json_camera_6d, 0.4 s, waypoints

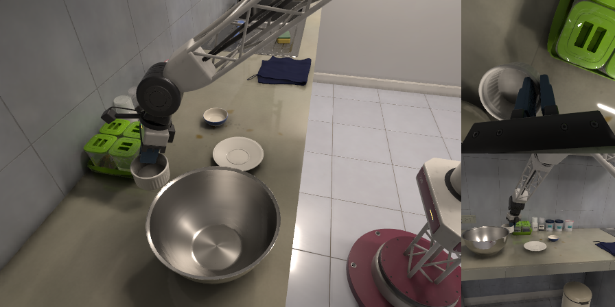R -207 6 723, -33 76 56, -29 -65 70, 11. Camera 592, -2 -74 -68
{"arm": {"position": [-0.207, 0.006, 0.723], "rotation": [-0.900, -0.067, -0.430, -0.288, -0.648, 0.705], "gripper": 0.011}}

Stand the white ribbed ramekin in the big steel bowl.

{"arm": {"position": [-0.207, -0.007, 0.712], "rotation": [-0.901, -0.067, -0.429, -0.288, -0.646, 0.707], "gripper": 0.000}}
